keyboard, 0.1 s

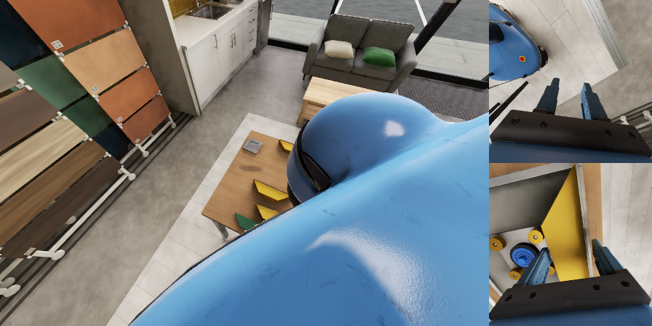R 580 762 503, 0 100 0, 42 0 91, 74. L -439 818 -375, 0 100 0, -95 0 -33, 40. Base. Camera 854, 0 84 54, 100 0 0

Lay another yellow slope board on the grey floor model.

R> a1 r11 w1
